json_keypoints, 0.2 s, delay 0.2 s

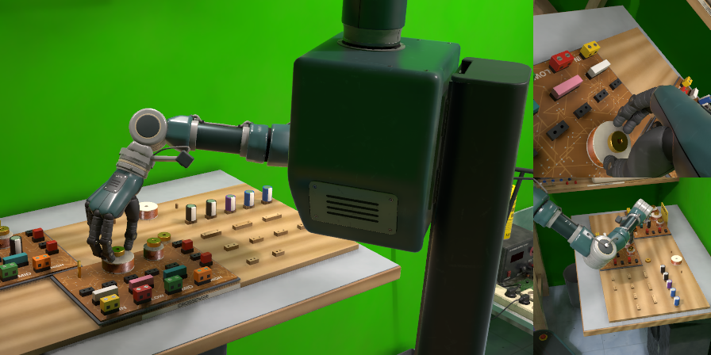R 522 -199 58, 0 -1 -100, 24 97 -1, 36, tips 15 21 125, 24 72 125, 6 72 125, -10 41 66, -22 39 59. Base. Camera -150 931 705, 31 -88 -36, -94 -35 4
{"arm": {"points": [521.9, -197.8, 177.8, 515.2, -225.6, 58.0, 528.7, -171.7, 57.6], "thumb": [15.3, 21.3, 124.7], "index": [23.9, 72.0, 125.2], "middle": [5.9, 71.7, 125.2], "ring": [-9.8, 40.8, 65.5], "little": [-21.6, 39.5, 59.0]}, "base": [0.0, 0.0, 0.000]}

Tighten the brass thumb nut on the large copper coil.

{"arm": {"points": [521.2, -197.6, 178.2, 537.7, -221.2, 58.4, 505.4, -175.3, 58.0], "thumb": [15.4, 21.4, 124.7], "index": [23.9, 72.1, 125.2], "middle": [5.9, 72.7, 125.3], "ring": [-9.9, 39.9, 65.8], "little": [-21.4, 39.5, 58.4]}, "base": [-0.1, 0.0, 0.000]}
